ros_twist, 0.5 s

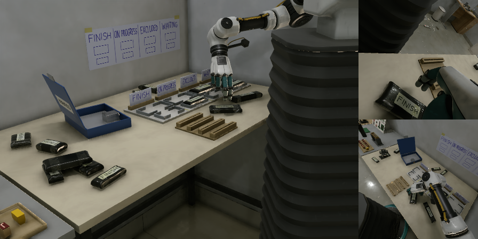R 249 -306 67, 0 0 -100, -3 100 0, 72, tips 15 3 124, 23 90 126, 6 90 125, -10 40 65, -21 39 59. Base. Camera 414 983 476, 1 -93 -37, -100 0 -3

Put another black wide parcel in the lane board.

twist: {linear: {x: -0.001, y: 0.012, z: -0.077}, angular: {x: 0.00, y: 0.01, z: -0.03}}
gripper: {position: 0.072}
thumb: {thumb_x: 0.000, thumb_y: 0.000, thumb_z: 0.000}
index: {index_x: 0.000, index_y: 0.000, index_z: 0.000}
middle: {middle_x: 0.000, middle_y: 0.000, middle_z: 0.000}
ring: {ring_x: 0.000, ring_y: 0.000, ring_z: 0.000}
little: {little_x: 0.000, little_y: 0.000, little_z: 0.000}
cmd_vel: {linear: {x: 0.000, y: 0.000}, angular: {z: 0.000}}
